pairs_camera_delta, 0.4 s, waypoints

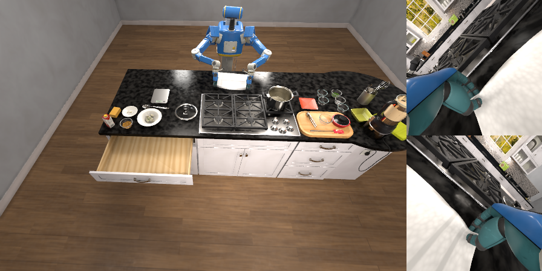R 136 -554 2211, 0 61 79, -15 79 -60, 5, tips 16 39 122, 21 58 125, 4 60 124. L 476 -514 2178, 1 61 80, 15 -79 60, 5, tips 16 -39 121, 21 -59 124, 4 -61 124. Base. Camera 2349, -1 -61 -79

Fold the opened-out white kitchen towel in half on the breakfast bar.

R: position x=+7 y=-65 z=-17 grip=-5 thumb thumb_x=+0 thumb_y=+5 thumb_z=-2 index index_x=+0 index_y=-6 index_z=-2 middle middle_x=+0 middle_y=-2 middle_z=-1 | L: position x=+7 y=-65 z=-18 rotation rx=-0.1 ry=+0.0 rz=+0.0 grip=-5 thumb thumb_x=+0 thumb_y=-4 thumb_z=-1 index index_x=-1 index_y=+4 index_z=-1 middle middle_x=+0 middle_y=+1 middle_z=+0 | base forward=+0 left=+0 turn_left=+0.0
